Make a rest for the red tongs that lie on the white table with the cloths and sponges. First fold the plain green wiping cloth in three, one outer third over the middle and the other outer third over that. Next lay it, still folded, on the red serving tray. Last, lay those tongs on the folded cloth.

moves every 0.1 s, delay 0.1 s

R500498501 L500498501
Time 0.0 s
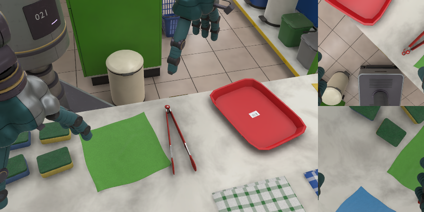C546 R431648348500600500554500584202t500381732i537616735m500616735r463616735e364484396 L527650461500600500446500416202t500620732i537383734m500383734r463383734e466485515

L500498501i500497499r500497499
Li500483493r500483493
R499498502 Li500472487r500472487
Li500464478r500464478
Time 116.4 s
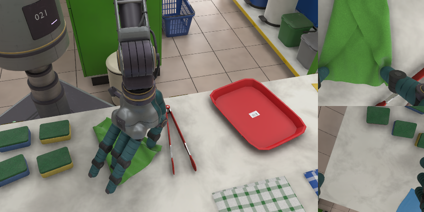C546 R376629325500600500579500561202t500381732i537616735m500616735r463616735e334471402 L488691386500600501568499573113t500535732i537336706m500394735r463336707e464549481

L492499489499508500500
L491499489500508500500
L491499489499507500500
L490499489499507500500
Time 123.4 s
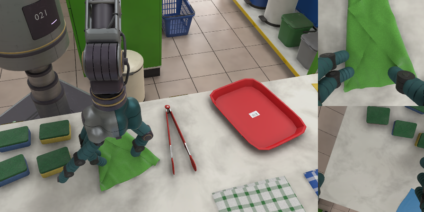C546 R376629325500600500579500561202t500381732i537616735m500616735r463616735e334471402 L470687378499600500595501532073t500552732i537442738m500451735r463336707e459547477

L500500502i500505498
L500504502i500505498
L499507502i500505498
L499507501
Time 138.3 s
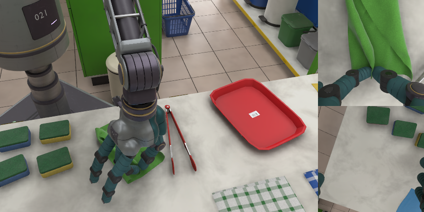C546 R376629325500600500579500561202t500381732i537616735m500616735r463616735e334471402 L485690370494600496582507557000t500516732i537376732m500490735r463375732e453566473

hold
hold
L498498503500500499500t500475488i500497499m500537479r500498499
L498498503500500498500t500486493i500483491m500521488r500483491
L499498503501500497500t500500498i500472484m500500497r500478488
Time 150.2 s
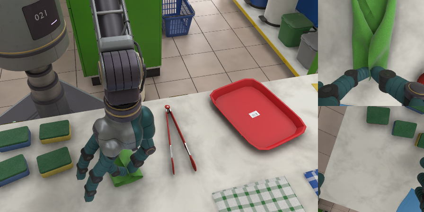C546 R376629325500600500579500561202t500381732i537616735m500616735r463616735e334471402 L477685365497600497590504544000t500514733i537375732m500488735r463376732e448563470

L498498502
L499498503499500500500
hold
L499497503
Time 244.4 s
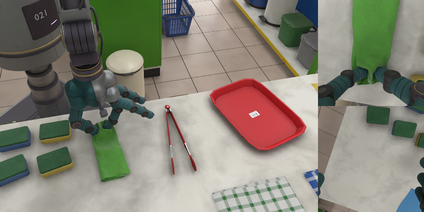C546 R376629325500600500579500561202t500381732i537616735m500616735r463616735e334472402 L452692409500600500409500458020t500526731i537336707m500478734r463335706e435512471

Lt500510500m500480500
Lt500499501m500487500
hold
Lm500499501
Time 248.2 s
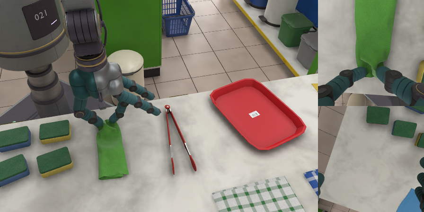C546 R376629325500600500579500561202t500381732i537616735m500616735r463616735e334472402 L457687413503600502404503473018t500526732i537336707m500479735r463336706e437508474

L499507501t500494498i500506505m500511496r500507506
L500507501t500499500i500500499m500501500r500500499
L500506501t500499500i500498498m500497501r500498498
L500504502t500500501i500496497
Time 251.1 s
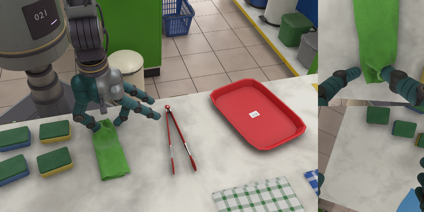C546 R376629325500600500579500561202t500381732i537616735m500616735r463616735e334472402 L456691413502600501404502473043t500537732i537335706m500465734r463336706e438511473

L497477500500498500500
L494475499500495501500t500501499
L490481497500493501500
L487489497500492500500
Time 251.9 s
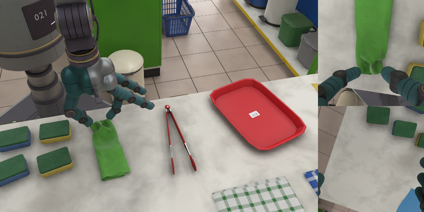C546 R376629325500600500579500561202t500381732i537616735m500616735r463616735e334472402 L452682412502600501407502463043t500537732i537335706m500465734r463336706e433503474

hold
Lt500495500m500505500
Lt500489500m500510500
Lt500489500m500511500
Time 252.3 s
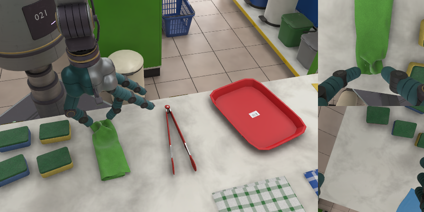C546 R376629325500600500579500561202t500381732i537616735m500616735r463616735e334472402 L452682412502600501407502463042t500536732i537335706m500466734r463336706e433503474

Lt500489500m500511500
Lt500495498i500502501m500508497r500503503
Lt500499500i500501500m500501500r500500501
Lt500499500m500501500
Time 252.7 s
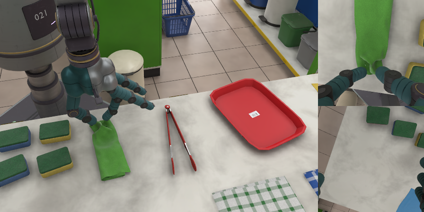C546 R376629325500600500579500561202t500381732i537616735m500616735r463616735e334472402 L452682412502600501407502463016t500524731i537337707m500480734r463336707e433503474

Lt500491498i500504504m500513496r500504503
Lt500500501i500499499m500500501r500501500
Lt500498500i500499500m500502500
Lt500491497i500506505m500512496r500498498
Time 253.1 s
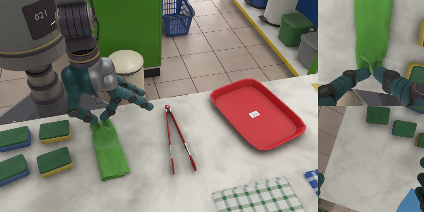C546 R376629325500600500579500561202t500381732i537616735m500616735r463616735e334472402 L452682412502600501407502463005t500520730i537339709m500487732r463343713e433503474

Lt500499500i500499500m500501500r500493494
Lt500503502i500497498m500493503r500492493
Lt500505502r500490491
Lm500495502r500494494
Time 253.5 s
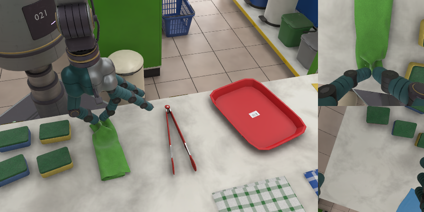C546 R376629325500600500579500561202t500381732i537616735m500616735r463616735e334472402 L452682412502600501407502463004t500519731i537337708m500486733r463341711e433503474

hold
Lr500496496
L499499501500499500500r500496496
L498505501500497500500r500496496
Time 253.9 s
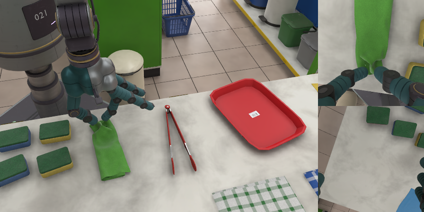C546 R376629325500600500579500561202t500381732i537616735m500616735r463616735e334472402 L452682412502600501407502463012t500521732i537337707m500482735r463340710e433503474

L496512501500495500500
L497516502500496500500r500496496e503517493
L499515501r500496496e505516495
L500511501r500496496e505514496
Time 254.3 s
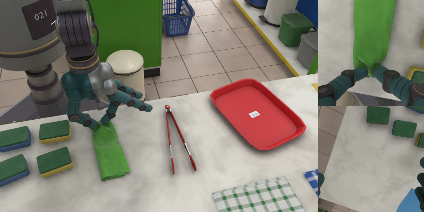C546 R376629325500600500579500561202t500381732i537616735m500616735r463616735e334471402 L451687412501600502409502458012t500522732i537337707m500482735r463342712e433507473

L499508501r500496496e501511496
L499507502r500496496e500510496
L500507502r500496496e500510496
Lr500496496e501508497
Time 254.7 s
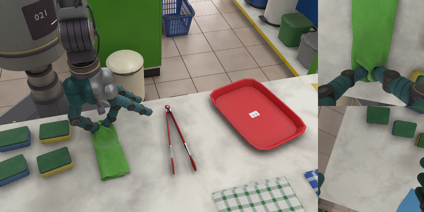C546 R376629325500600500579500561202t500381732i537616735m500616735r463616735e334472402 L451691412501600501409502458012t500521732i537337707m500482735r463345714e434510471

Lr500496496
Lr500494495
hold
hold
Lm500494499
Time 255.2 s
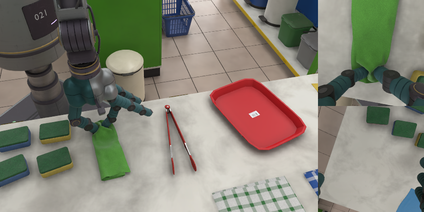C546 R376629325500600500579500561202t500381732i537616735m500616735r463616735e334472402 L451692412501600501409502458011t500521731i537337707m500482734r463345715e434511471

hold
L500501502m500493499
Lt500501501m500491501
Lm500490501
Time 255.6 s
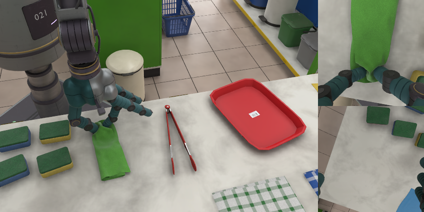C546 R376629325500600500579500561202t500381732i537616735m500616735r463616735e334472402 L451692412501600501409501458016t500521731i537337707m500477733r463344714e434511471

Lm500490501
Lm500490501
Lm500490501
hold
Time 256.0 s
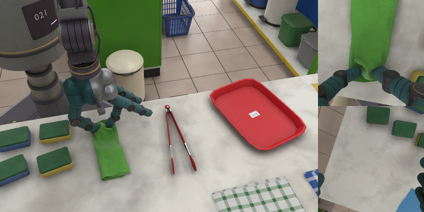C546 R376629325500600500579500561202t500381732i537616735m500616735r463616735e334472402 L451692412501600501409501458026t500520731i537337707m500466734r463344714e434511471

hold
hold
hold
L501494502
L501486502
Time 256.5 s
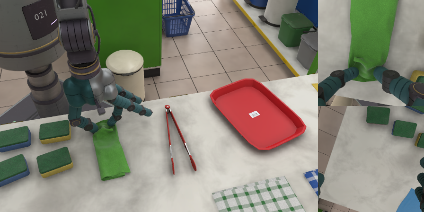C546 R376629325500600500579500561202t500381732i537616735m500616735r463616735e334472402 L451692412501600501409501458031t500520731i537337707m500461734r463344714e434511471

L503479501
L504476500500500501500
L505478499
L505482498
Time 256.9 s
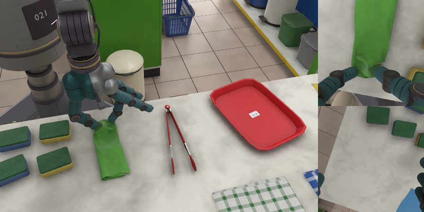C546 R376629325500600500579500561202t500381732i537616735m500616735r463616735e334472402 L452685412501600500409501458034t500521732i537337707m500459735r463344714e434506474

L503489499500500500500
L502494500
hold
hold
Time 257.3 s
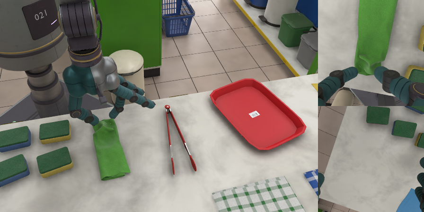C546 R376629325500600500579500561202t500381732i537616735m500616735r463616735e334472402 L453681411501600500409501458034t500522732i537337707m500459735r463344714e435503475

L502504503t500514500m500509500r500494494
L503510505
L503515506
L502514504t500504500r500492493
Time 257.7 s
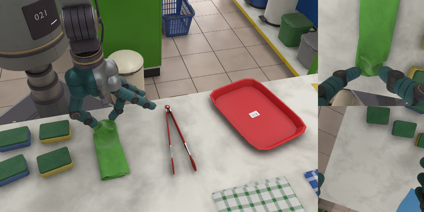C546 R376629325500600500579500561202t500381732i537616735m500616735r463616735e334472402 L454684412501600501409501458038t500533732i537337707m500466735r463344714e436505475

L501513502
L500513502r500492493
L499511502r500494494
L499509502
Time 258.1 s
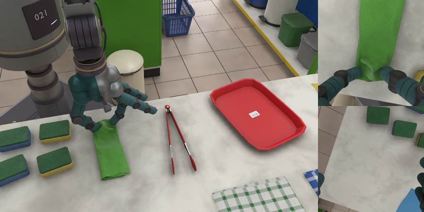C546 R376629325500600500579500561202t500381732i537616735m500616735r463616735e334471402 L455690412500600501409501458039t500535732i537337707m500468735r463339710e437509473

L500504501r500496496
Lr500496496
L500500501t500501500r500496496
hold
Lr500496496
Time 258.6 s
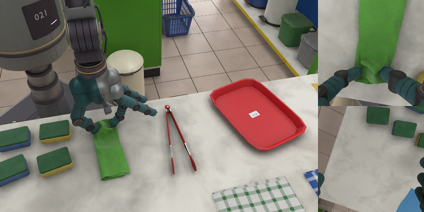C546 R376629325500600500579500561202t500381732i537616735m500616735r463616735e334472402 L454692412500600501409501458038t500534732i537337708m500468734r463342712e437511472

Lt500495500m500504500r500494495
hold
Lm500504500
Lt500495500m500504500
Lt500495500m500504500
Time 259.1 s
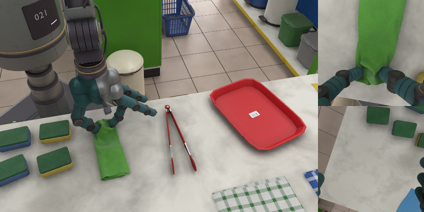C546 R376629325500600500579500561202t500381732i537616735m500616735r463616735e334472402 L454692412500600500409501458031t500531732i537337708m500472734r463338709e437511472

Lt500495500m500504500
Lt500495500m500504500
Lt500495500m500504500
Lt500495500m500504500
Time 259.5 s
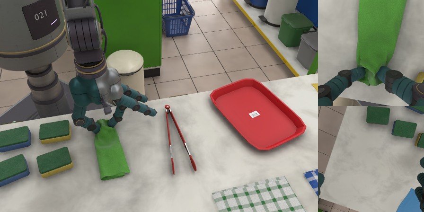C546 R376629325500600500579500561202t500381732i537616735m500616735r463616735e334472402 L454692412500600500409500458022t500526732i537337708m500476734r463337708e437511472

Lt500495500m500504500
Lt500495500m500504500
Lt500495500m500504500
Lt500495500m500504500
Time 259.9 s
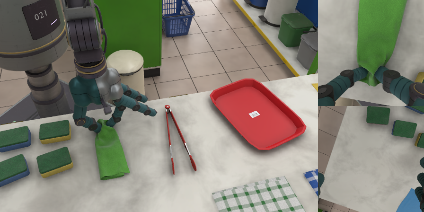C546 R376629325500600500579500561202t500381732i537616735m500616735r463616735e334472402 L454692412500600500409500458012t500522732i537337708m500481734r463337708e437511472

Lt500495500m500504500
Lt500495500m500504500
Lt500495500m500504500
Lt500494500m500505500
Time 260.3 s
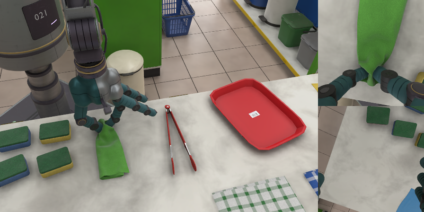C546 R376629325500600500579500561202t500381732i537616735m500616735r463616735e334472402 L454692412500600500409500458003t500517732i537337708m500485735r463337708e437511472

Lt500494500m500506500
Lt500498499m500502499
Lt500488495i500502501m500517493r500501501
Lt500478490i500506505m500531485r500506505
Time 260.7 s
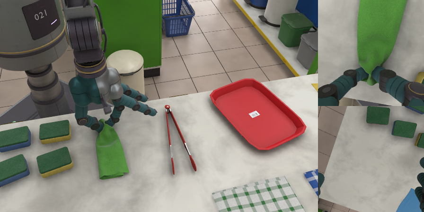C546 R376629325500600500579500561202t500381732i537616735m500616735r463616735e334472402 L454691412500600500409501458001t500515733i537337708m500486736r463337708e437511472

Lt500472486i500510508m500541478r500511509
Li500509507r500511509
Li500507505r500510508
Li500504503m500540479r500510507
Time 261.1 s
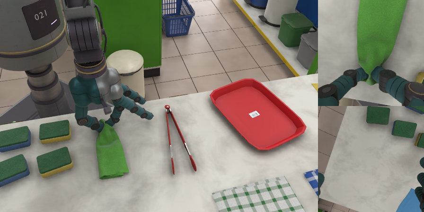C546 R376629325500600500579500561202t500381732i537616735m500616735r463616735e334472402 L454691412500600500409501458000t500514733i537352720m500486735r463347716e437511472

Li500501501
hold
Li500501500r500505503
Lr500506504
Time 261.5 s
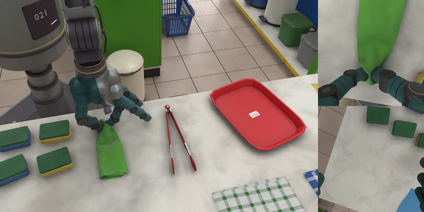C546 R376629325500600500579500561202t500381732i537616735m500616735r463616735e334472402 L454691412500600500409501458000t500514733i537357724m500486735r463357723e437511472

Li500502501r500506503
Li500506503r500504502
Li500507504r500502501
Li500506503r500505502
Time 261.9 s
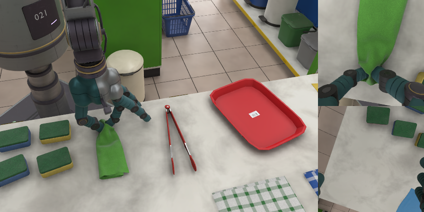C546 R376629325500600500579500561202t500381732i537616735m500616735r463616735e334472402 L454691412500600500409501458000t500514733i537363726m500486735r463364728e437511472

Li500506503
Li500505502r500504502
Li500505502r500505502
Li500505502r500505502
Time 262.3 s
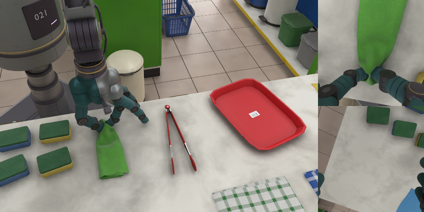C546 R376629325500600500579500561202t500381732i537616735m500616735r463616735e334472402 L454691412500600500409501458000t500514733i537370730m500486735r463370730e437511472

Li500505502
Lr500503501
hold
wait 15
Li500489494r500488494
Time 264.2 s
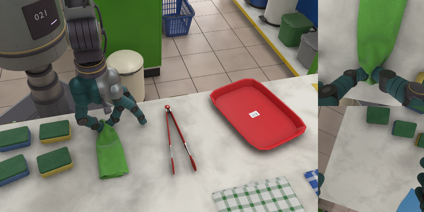C546 R376629325500600500579500561202t500381732i537616735m500616735r463616735e334472402 L454691412500600500409501458000t500514733i537375732m500486735r463376732e437511472

Li500485492r500485492
Li500485492r500485492
Li500486491r500486491
Li500486491r500486491
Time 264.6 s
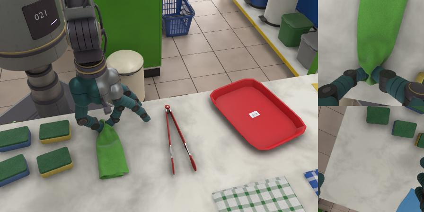C546 R376629325500600500579500561202t500381732i537616735m500616735r463616735e334472402 L454691412501600500409501458000t500514733i537360724m500486735r463360724e437511472

Li500486490r500486490
Li500486490r500486490
Li500489491r500488490
Li500492493r500492493
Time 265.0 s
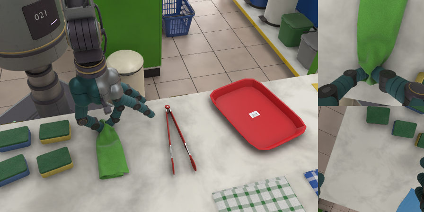C546 R376629325500600500579500561202t500381732i537616735m500616735r463616735e334472402 L454691412501600500409501458000t500514733i537342711m500486735r463342711e437511472

hold
hold
L500492502
L501484501
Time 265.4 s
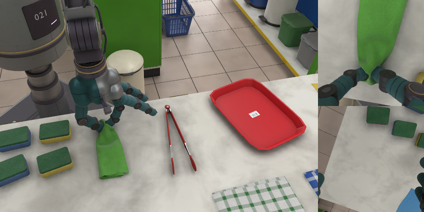C546 R376629325500600500579500561202t500381732i537616735m500616735r463616735e334472402 L454691412501600500409501458000t500514733i537336706m500486735r463337706e437511472

L501475498499500501500
L501473498500500501500
L502472496
L501473495
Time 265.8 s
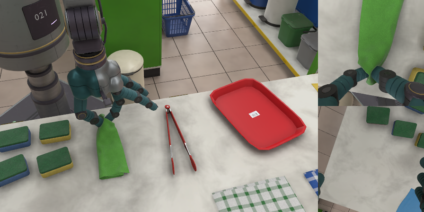C546 R376629325500600500579500561202t500381732i537616735m500616735r463616735e334472402 L455683411500600500409500458000t500514733i537336706m500486735r463337706e437505475

L501475495
L501479497
L501487499
L501494501
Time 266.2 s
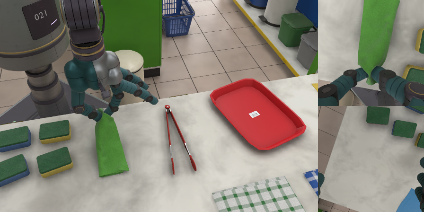C546 R376629325500600500579500561202t500381732i537616735m500616735r463616735e334472402 L456674409500600500409500458000t500514733i537336706m500486735r463337706e436500477

L500499502
hold
hold
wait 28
L501490498
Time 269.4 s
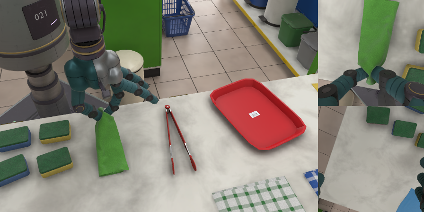C546 R376629325500600500579500561202t500381732i537616735m500616735r463616735e334472402 L456674409500600500409500458000t500514733i537336706m500486735r463337706e436500478

L503482495
L504473491
L505468489e503494505
L507462486
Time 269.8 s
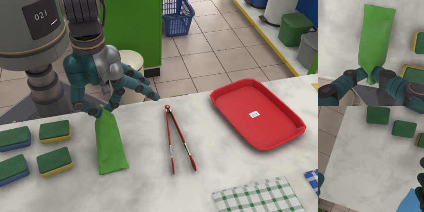C546 R376629325500600500579500561202t500381732i537616735m500616735r463616735e334472402 L457667406500600500409500458000t500514733i537336706m500486735r463337706e436497479

L509458485
L511456485
L514456487
L519457490
